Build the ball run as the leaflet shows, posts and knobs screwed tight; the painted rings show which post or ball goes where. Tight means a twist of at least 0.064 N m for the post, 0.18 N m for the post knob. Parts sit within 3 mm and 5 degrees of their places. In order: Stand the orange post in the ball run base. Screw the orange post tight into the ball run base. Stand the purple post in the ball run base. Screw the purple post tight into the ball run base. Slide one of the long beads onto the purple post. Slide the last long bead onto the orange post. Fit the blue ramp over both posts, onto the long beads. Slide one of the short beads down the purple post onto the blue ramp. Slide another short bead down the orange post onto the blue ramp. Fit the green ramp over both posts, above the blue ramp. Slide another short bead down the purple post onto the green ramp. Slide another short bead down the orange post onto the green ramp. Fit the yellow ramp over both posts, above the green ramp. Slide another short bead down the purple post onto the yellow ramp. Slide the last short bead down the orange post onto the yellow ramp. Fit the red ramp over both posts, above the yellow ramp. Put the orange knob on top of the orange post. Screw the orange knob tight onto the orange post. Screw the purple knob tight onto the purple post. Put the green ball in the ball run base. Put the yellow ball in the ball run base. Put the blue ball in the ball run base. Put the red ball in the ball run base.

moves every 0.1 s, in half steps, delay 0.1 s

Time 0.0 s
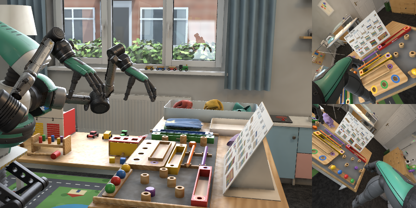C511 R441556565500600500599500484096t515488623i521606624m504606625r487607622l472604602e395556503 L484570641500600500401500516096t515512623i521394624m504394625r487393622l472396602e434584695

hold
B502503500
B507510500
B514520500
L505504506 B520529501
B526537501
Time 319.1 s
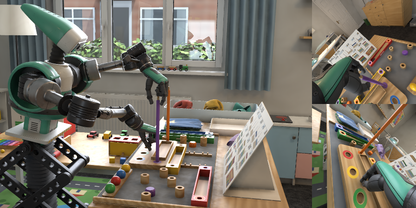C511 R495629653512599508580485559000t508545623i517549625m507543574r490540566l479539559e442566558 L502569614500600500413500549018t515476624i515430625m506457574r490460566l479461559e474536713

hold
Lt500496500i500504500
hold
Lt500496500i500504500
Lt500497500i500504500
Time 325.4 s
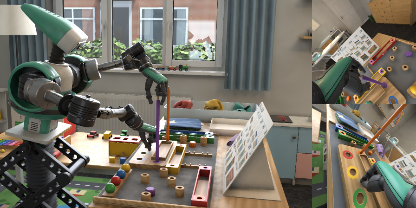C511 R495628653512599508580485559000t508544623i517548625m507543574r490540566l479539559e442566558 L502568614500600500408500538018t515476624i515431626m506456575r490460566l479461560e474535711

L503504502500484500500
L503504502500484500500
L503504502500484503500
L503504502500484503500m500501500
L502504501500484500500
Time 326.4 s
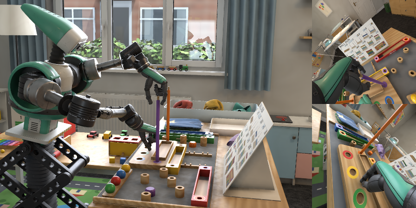C511 R495628653512599508580485559000t508544623i517548625m507543574r490540566l479539559e442566558 L502569614499600500401499515017t515476624i515431625m506457574r490460566l479461560e473534705

Lt500496500i500505500
Li500505500
Lt500496500i500506500
Lt500497500i501506500
Lt500497500i501506500
Lt500497500i500501499
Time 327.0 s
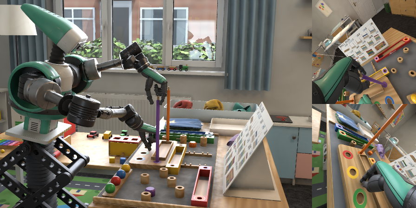C511 R495628653512599508580485559000t508544623i517548625m507543574r490540566l479539559e442566558 L502569614499600500401499515009t515471624i515437626m506457574r490460566l479461560e473534705

Lt499497500
Lt499496500
Lt500496500
Lt500496500i499500500
Lt500496500
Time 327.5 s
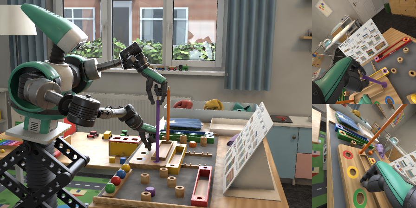C511 R495628653512599508580485559000t508544623i517548625m507543574r490540566l479539559e442566558 L502569614499600500401499515003t515465624i516438625m506457574r490460566l479461560e473534705

Lt500496500
Lt500496500
Lt500496500
Lt500497500
Lt500499500i500501500
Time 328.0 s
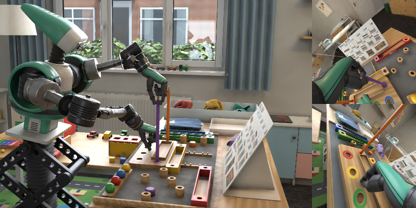C511 R495628653512599508580485559000t508544623i517548625m507543574r490540566l479539559e442566558 L502569614499600500401499515000t515460624i515437625m506457574r490460566l479461560e473534705

Lt501491496i502511496m500500499r500500498l500500499
Lt502480491i504522492m500500497r500500497l500500497
Lt502478489i504524490r500500497l501500497
Lt502480489i504521490m500500497r500500497
Lt502479489i503521489m500500497r500500497l501499498
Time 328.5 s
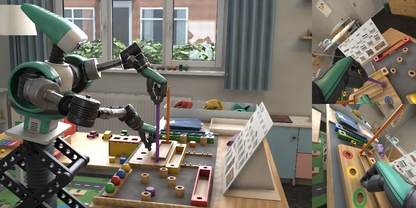C511 R495628653512599508580485559000t508544623i517548625m507543574r490540566l479539559e442566558 L502569614499600500401499516000t517453622i518444624m506457572r490460563l479461557e473534705

Li503521490m500500497r500500497l500500498
L504502505t498506503i499495502m500500504r500500504l500500504
Lt498503503i499498502
L505502504t499504502
Lt500504501i500502501l500500501
L505504504t500503500i500503501
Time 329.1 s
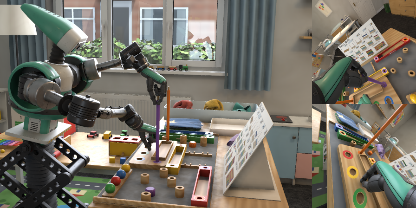C511 R495628653512599508580485559000t508544623i517548625m507543574r490540566l479539559e442566558 L502569614499600500401499516000t515458624i516443625m506457573r490460566l479461560e473534705

L503502502i500504500
Lt500496499i500505499
Lt501485495i502514494m500500499r500500499l500500498
Lt503475489i505523488m500500497r500500497l500500497
Lt504471486i506528485m500500497
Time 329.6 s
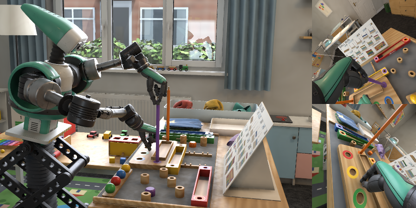C511 R495628653512599508580485559000t508543623i517548625m507543574r490540566l479539559e442566558 L502569614499600500401499515000t515457624i516447625m506457573r490460565l479461559e473534705

Lm500500497
Lt503477489i504522488m500500499r500500499l501500499
Lt502495497i501506496m500500501r500500501l501500501
Lt501515501i499488500m500500504r500500502l500500502
Lt501518501i498484500
